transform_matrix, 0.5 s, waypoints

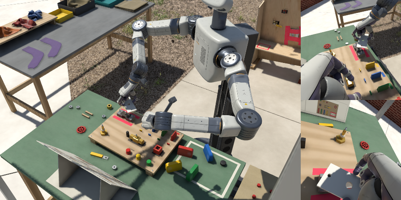R 547 -19 963, -4 14 -99, 99 16 -2, 31, tips 16 15 109, 16 77 108, 7 45 63, -10 43 56, -22 42 51. L 470 301 1100, -38 -32 -87, -65 76 0, 14, tips 15 -26 125, 15 -67 126, 7 -43 74, -10 -40 66, -21 -39 59. Base. Camera 715 1161 2013, -19 -73 -65, -96 27 -3
right matrix: -0.158 0.986 -0.045 0.547 0.976 0.163 0.142 -0.019 0.147 -0.021 -0.989 0.963; gripper: 0.031; thumb: 0.016 0.015 0.109; index: 0.016 0.077 0.108; middle: 0.007 0.045 0.063; ring: -0.010 0.043 0.056; little: -0.022 0.042 0.051
left matrix: -0.662 -0.647 -0.377 0.470 -0.562 0.762 -0.322 0.301 0.496 -0.002 -0.868 1.100; gripper: 0.014; thumb: 0.015 -0.026 0.125; index: 0.015 -0.067 0.126; middle: 0.007 -0.043 0.074; ring: -0.010 -0.040 0.066; little: -0.021 -0.039 0.059
base: 0.000 0.000 0.000

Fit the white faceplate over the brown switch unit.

right matrix: -0.611 0.774 -0.168 0.573 0.755 0.633 0.171 -0.006 0.238 -0.023 -0.971 0.943; gripper: 0.016; thumb: 0.016 0.023 0.107; index: 0.017 0.069 0.106; middle: 0.007 0.045 0.062; ring: -0.011 0.044 0.055; little: -0.021 0.042 0.051
left matrix: -0.662 -0.647 -0.377 0.470 -0.561 0.762 -0.322 0.301 0.496 -0.001 -0.868 1.100; middle: 0.006 -0.043 0.074; little: -0.022 -0.039 0.059
